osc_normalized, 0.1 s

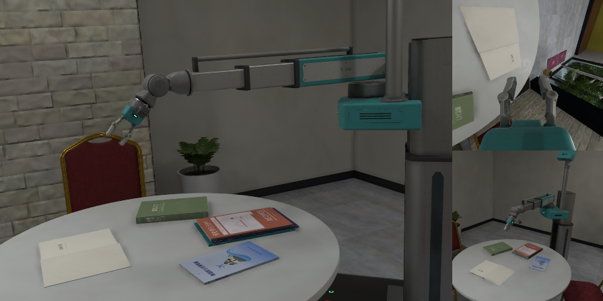R 712 662 353, 49 49 -72, 51 51 69, 35. Camera -80 1807 573, 36 -91 -20, -93 -35 -6

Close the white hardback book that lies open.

[0.000, 0.000, -0.061, 0.000, 0.000, 0.000, 0.01]
